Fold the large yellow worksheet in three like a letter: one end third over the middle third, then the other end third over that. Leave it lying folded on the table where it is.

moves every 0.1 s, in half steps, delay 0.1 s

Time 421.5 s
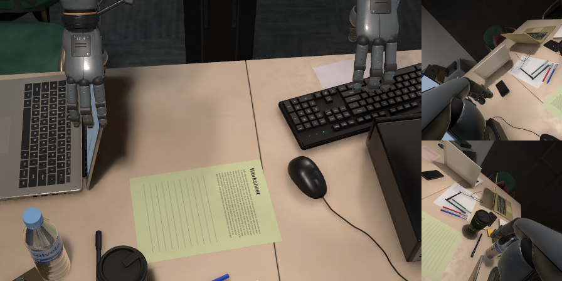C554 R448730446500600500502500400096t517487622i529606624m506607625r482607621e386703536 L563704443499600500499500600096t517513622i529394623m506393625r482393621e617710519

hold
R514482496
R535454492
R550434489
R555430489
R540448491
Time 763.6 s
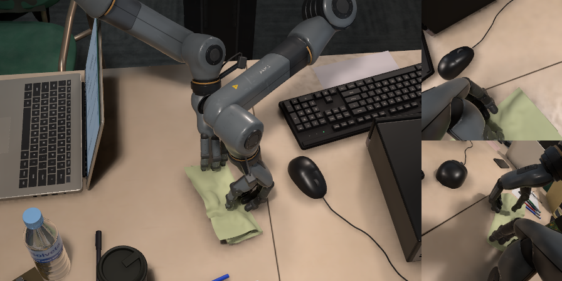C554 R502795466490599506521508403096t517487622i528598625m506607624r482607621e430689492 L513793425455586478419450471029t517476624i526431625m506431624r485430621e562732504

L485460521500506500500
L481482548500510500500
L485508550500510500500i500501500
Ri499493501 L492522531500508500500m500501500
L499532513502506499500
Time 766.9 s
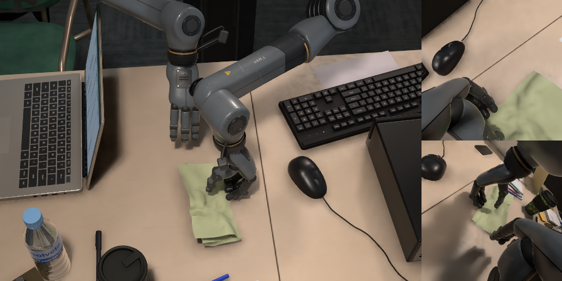C554 R488782477492599513505514401096t517487622i529602625m506607624r482607621e415678500 L503793433448585490415447495031t517476623i526429625m506429624r485430620e564734506

L486512497e492498498
L492512498501502502500
Li500498501m500495503
hold
hold
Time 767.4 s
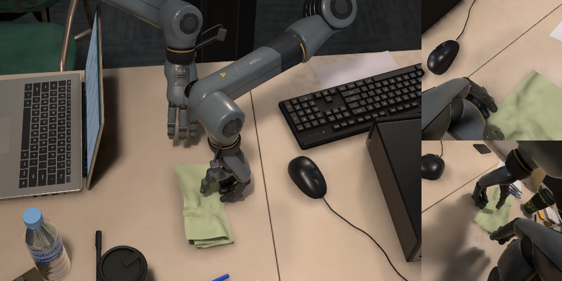C554 R487781478492599514504514401096t517487622i529602625m506607624r482607621e414678500 L500793432447584492415447498031t517476623i526429624m506429624r485430621e563732504

hold
L498500501i500498501
L498488501
R499502498 L502466499499500503500i500499500m500495501
L507446500499500503500i500501499m500499500
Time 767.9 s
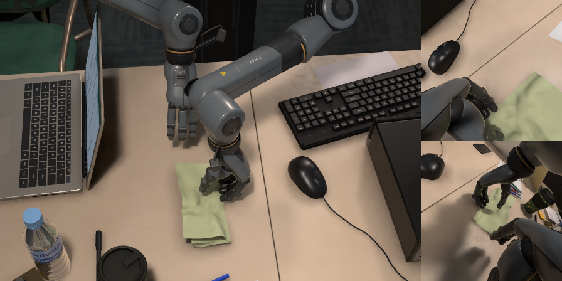C554 R487781477492599514504514401096t517487622i529602625m506607624r482607621e414678500 L500791432446584492416446497033t517476623i526427626m506425627r485430621e563733504

L512434500499500503500i500502499m500504498
L516432499500500504500t500503500i500499500m500502498r500497500
L526438496
L531450492501498502500t500503500i500498500r500497500
L542458488t500504500i500497500m500497500r500497500e529486493
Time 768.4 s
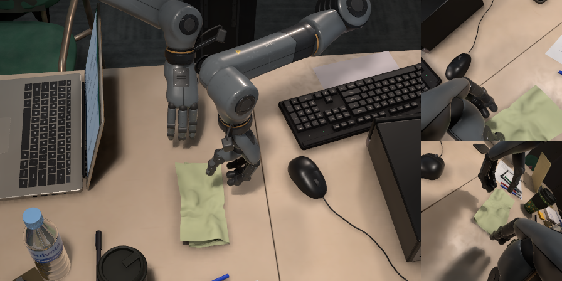C554 R487781477492599514504514401096t517487622i529602625m506607624r482607621e414678500 L505774432444583492417444497035t517479623i526427625m506427625r485427621e569730503

L551462484503498501500t500502500m500498500e533482493
L564466478504498502500t500505500i500495500m500495500r500495500
L568472476501498502500t500502500i500498500m500498500r500498500
L561482480501498502500t500505500i500496500m500496500r500496500
L547490484
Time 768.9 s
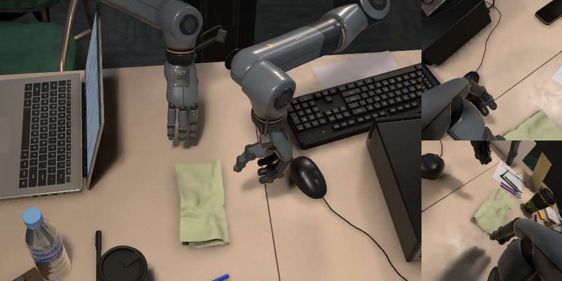C554 R487781477492599514504514401096t517487622i529602625m506607624r482607621e414678500 L521765426443582491418443495044t517483624i526423625m506422625r485422621e578727502

L525498491
L508500497
hold
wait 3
L501498502
hold
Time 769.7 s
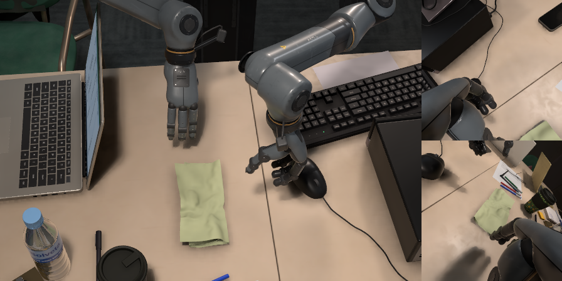C554 R487781477492599514504514401096t517487622i529602625m506607624r482607621e414678500 L525764425443582492418442494050t516487624i527420625m506420625r484420621e581726503

hold
hold
R497474495503500501500e497474507 L504494502t500503500i500497500m500497500r500497500
R492450488e491456515 L507486507t500502500i500498500m500498500r500498500
R492440484503500501500e487452520 L510482508t500505500i500495500m500495500r500495500
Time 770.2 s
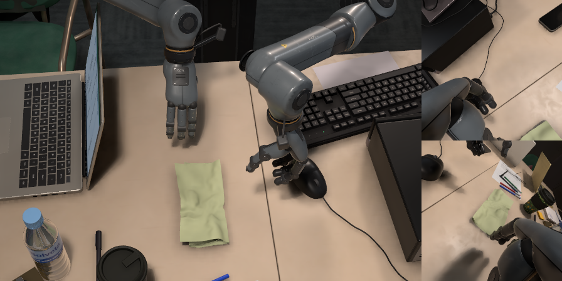C554 R486778476492599515504515401096t517487622i529602625m506607624r482607621e414676501 L526763425443582492418443494053t516488624i527419625m506419625r484418621e581726503

R491440487504500500500e486456523 L510482508t500502500i500498500m500498500r500498500
R490440485 L512484507t500505500i501495500m500495500r500495500
R490442485503500501500 L509484506t500502500i500498500m500498500r500498500
R490442485504500500500 L509484506t500506500i501494500m500494500r499494500
R491440487506500501500 L510482508t501503500i500498500m500498500r500498500
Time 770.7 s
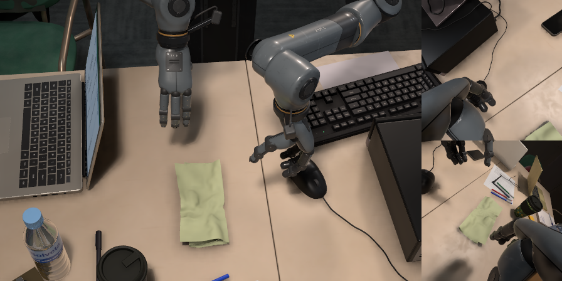C554 R484762472492598518504518402096t517487622i529602625m506607624r482607621e410665507 L528759427443582492418442494062t516493624i527414625m506413625r484413621e584726504

R491440487 L512484507t501507500i501494500m500494500r499494500
R491444487503500501500e494466525 L510484505t500503500i500497500m500497500r500497500
R496466490 L509484506t500506500i501494500m500493500r499494500e516490499
L510484508t500503500i500497500m500497500r500497500e521484499
R500500500 L512484507t500506500i501494500m500494500r499494500e519486500
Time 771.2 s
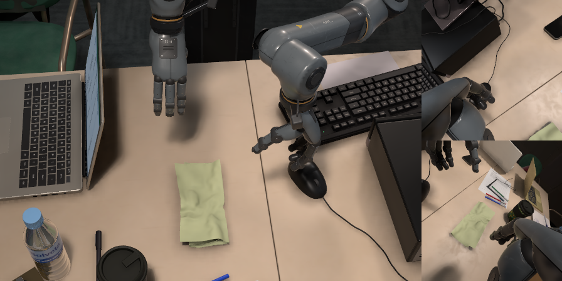C554 R482750470492598521504521402096t517487622i529602625m506607624r482607621e407656514 L531754429443582492418443494078t517501624i528406625m506405625r483406621e587725504

L509484506e516486499
L505490504e511490498
hold
hold
hold
hold
